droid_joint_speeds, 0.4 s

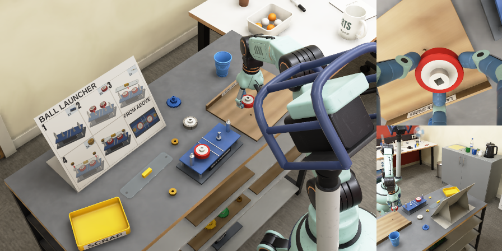R joints 41 18 97 9 56 -62, 365 -314 118, 0 0 -100, 96 29 0, 50, tips 0 -33 146, 29 17 146, -28 16 146. Torso joints 149. Base. Camera -67 864 1367, 34 -58 -75, -87 -49 -2

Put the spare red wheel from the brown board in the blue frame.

[-0.42, -0.32, 0.21, -0.11, 0.05, 0.46, 0.76, 0.000, 0.000, 0.000, 0.000, 0.000, 0.000, 0.000, 0.000, 0.000, 0.000, 0.000, 0.000, 0.000]
